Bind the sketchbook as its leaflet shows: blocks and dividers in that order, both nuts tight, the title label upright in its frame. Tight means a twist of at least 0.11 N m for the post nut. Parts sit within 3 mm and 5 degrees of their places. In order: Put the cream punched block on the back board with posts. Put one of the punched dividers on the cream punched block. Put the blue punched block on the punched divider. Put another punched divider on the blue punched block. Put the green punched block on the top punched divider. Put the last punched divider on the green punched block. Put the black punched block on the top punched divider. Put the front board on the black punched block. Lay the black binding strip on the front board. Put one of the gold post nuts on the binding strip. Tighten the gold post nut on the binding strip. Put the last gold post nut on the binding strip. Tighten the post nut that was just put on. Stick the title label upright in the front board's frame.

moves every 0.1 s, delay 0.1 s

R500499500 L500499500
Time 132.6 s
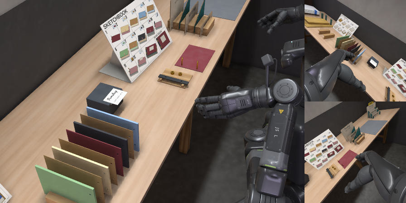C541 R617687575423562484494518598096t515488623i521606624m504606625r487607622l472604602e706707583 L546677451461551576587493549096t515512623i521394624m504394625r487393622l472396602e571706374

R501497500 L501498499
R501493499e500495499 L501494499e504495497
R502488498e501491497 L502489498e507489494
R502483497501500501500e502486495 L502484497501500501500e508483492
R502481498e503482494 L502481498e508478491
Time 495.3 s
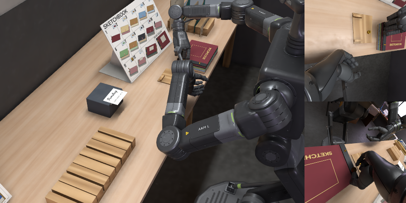C541 R536746601500600500524500403011t517529606i518565607m507544574r490540566l478539559e599685605 L552735543583538542551418474019t515470625i521436626m504437626r488436622l473434609e517722442

R501504499t501506498i501495498m500500497r500500497l500500498
R500501499t500499500i500499500m500500501r500500501l500499500
Rt500501500i500498500m499500500r500500499l500500499
R501499498500499500500t501504499i501496499m500500498r500501498l500501498
Rt501509497i501492497r500500497l501500497
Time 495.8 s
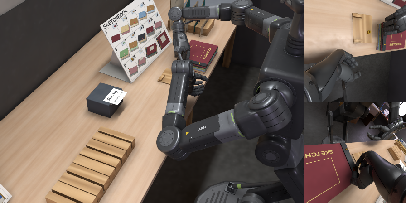C541 R536748602500600500524500403007t517531606i518563607m506544573r490540565l479539559e598686605 L552735543583538542551418474019t515470625i521436626m504437626r488436622l473434609e517722442

Rm500500497r500500497l501501497
Rt501509497i501493498m500500497r500500497
R500498498500504500500m500500497l500500498e502496501
R500499499500523500500m500500497r500500497l500500498e519497508
R500499499501543500500m500500497l500500498
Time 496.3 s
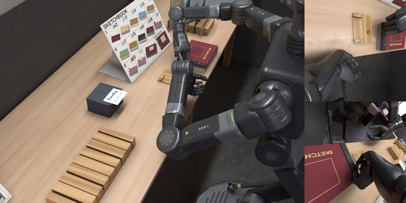C541 R536748602500600500520500402004t518533606i518560607m507544568r490540560l479540554e599685605 L552735543583538542551418474019t515470625i521436626m504437626r488436622l473434609e517722442

R501499499500554500500m500500497r500501497l500501498
R502499499500556500500e554496512
R502499499500556501500i501493496m500501498l500501499
R501499499500554501500r499501499l500501499
R501499499500548501500e535489503
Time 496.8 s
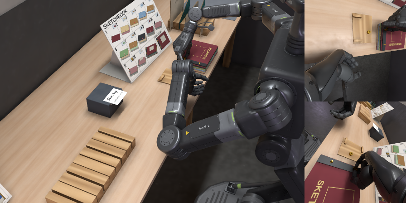C541 R536748602501600500432501427004t517533606i518560607m507544564r490541557l478541552e622683611 L552735543583538542551418474019t515470625i521436626m504437626r488436622l473434609e517722442

R501499498500543500500
R501499498500537500500m500500499r500501499
R501499498500532501500
R501499498500528501500
R501499498500526500500
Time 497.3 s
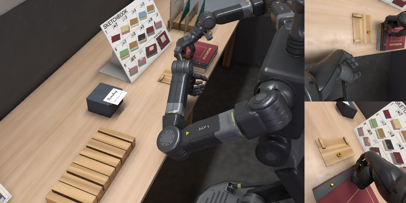C541 R537748602500600499401500488004t517533606i518561607m507545563r490543556l478542551e635679612 L552735543583538542551418474019t515470625i521436626m504437626r488436622l473434609e517722442

R501499498501525499500
R500499498501525500500
R500499498501527500500
R500499498501531500500e488503500
R500499498500536500500
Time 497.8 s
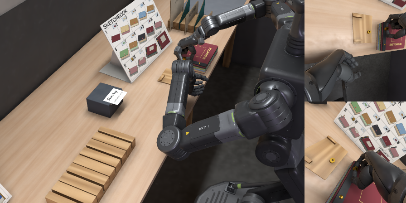C541 R537748602500600499406500535004t517533606i518561607m507545562r490543556l478542551e635680612 L553735543583538542551418474019t515470625i521436626m504437626r488436622l473434609e517722442

R500499498500538500500
R500499498501527500500
R500499498501513499500
hold
hold
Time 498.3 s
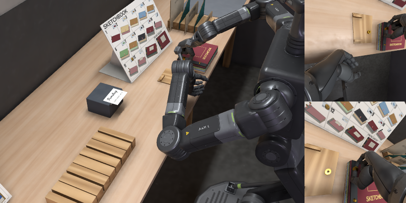C541 R537748602500600499430500572004t517533606i518561607m507545562r490543556l478542551e628682612 L552735543583538542551418474019t515470625i521436626m504437626r488436622l473434609e517722442

Rt501506497i501494497
Rt500502499i500498499
Rt500499500i500501500
Rt500499500
Rt500498500i500502500
Rt500497500i499503500
Rt500496501
Rt500497500i500502500m500499502r500499502l500499501
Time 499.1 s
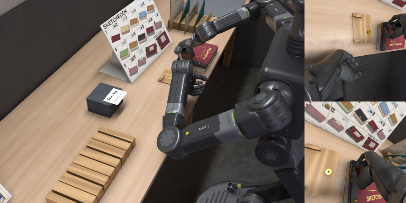C541 R537748602500600499430501572008t517531606i518563607m507545562r490543556l478542551e627682612 L552735543583538542551418474019t515470625i521436626m504437626r488436622l473434609e517722442

R500498499m500499506r500499504l501498503
R500494499m500500507l501498505
R500491499500497500500t501500500m500500506r500499506l500500504
R500490499500481500500i500501500m500500506l500500502
R500491499500464500500r500499505l500500502e522487501
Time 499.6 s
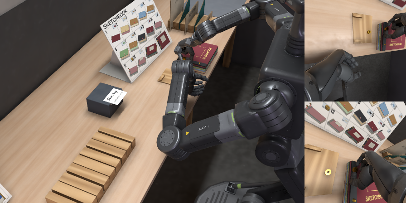C541 R537746602500600499429501571012t517528606i518565607m507544570r490541561l479540556e627682612 L552735543583538542551418474019t515470625i521436626m504437626r488436622l473434609e517722442

R501493500500457501500i500501501r500500502e522486500
R500496500500459501500r500500502l500500502
R500498500500462500500
R500499499500464500500m500500501
R499498499500464501500l501500501
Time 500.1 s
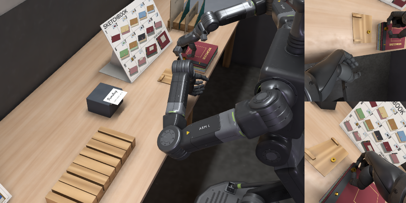C541 R537744602501600500401501511012t518528606i518566608m507544574r490540566l478540558e635677612 L553735543583538542551418474019t515470625i521436626m504437626r488436622l473434609e517722441

R499498499500464501500
R500499499500463500500
R499498498500459500500l500499501
R499499497500452500500e471518498
R499499497499446500500
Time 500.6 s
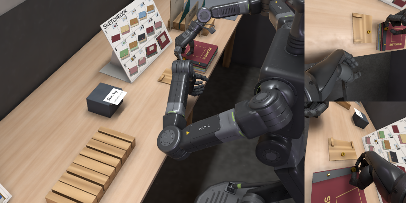C541 R537744602501600500411501454012t518528606i518566608m507544574r490540566l479540559e630679612 L552735543583538542551418474019t515470625i521436626m504437626r488436622l473434609e517722441

R501500498499443500500
R500498498500441500500e444504489
R501499497501444500500
R500497497501455500500e455495487
R501498498501473499500
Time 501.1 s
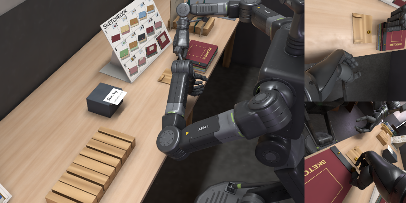C541 R536744602499600500499500400012t518528606i518566608m507544574r490540566l479539560e606685608 L552735543583538542551418474019t515470625i521436626m504437626r488436622l473434609e517722442

R502498500501489499500
R502499500
R501499499501499500500
hold
hold
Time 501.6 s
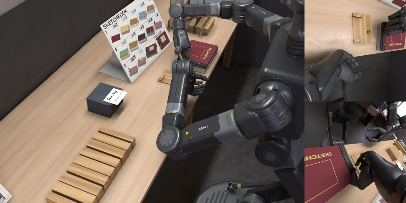C541 R536744602500600500524500403012t518528606i518566608m507544574r490540566l479539560e599684606 L553735543583538542551418474019t515470625i521436626m504437626r488436622l473434609e517722442

hold
hold
R500502499i500499500
R501506499
R501508499499500500500t500503499i500497499m500500499l500500499
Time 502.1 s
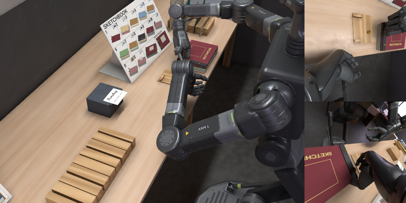C541 R536745601500600501524501403012t518528606i518566608m507544574r490540566l479539560e599684606 L552735543583538542551418474019t515470625i521436626m504437626r488436622l473434609e517722442

R501507499t500501500i500499500m499500500l501500500
hold
Rt500501500i500498500
Rt500504500i500495500
R501499499
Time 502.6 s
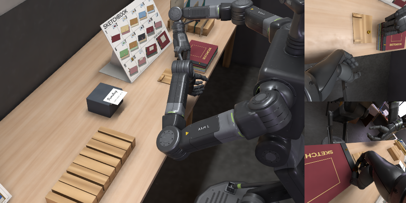C541 R536748601500600500524500403009t518530606i518564608m506544574r490540566l479539560e599685605 L552735543583538542551418474019t515470625i521436626m504437626r488436622l473434609e517722442

Rt500504500i501495500
Rt500498500i500499499
Rt500501499i500496498m501500499r500500499l500500499
Rt501505497i501493496m501500497r500500497l500500498
Rt501509496i502491496l500500497
R501498499500503500500m500500497r500500497
R501498499500522500500t501509497i502491496m500500497r500500497l501501497
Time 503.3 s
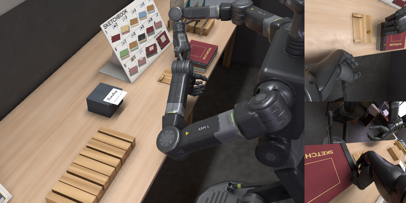C541 R536748601500600500524500403004t518532606i518560608m507543572r490540564l479539558e599686605 L552735543583538542551418474019t515470625i521436626m504437626r488436622l473434609e517722442

R501499500500543500500m500500497r500500497e538498514
R501499500500554500500t501509496m500500497r500500497l501501498
R501499500500556500500m500500497r500500497l500500498
R501499500500555500500
R501499500500554500500m500500497r500501497l500500498e547490505
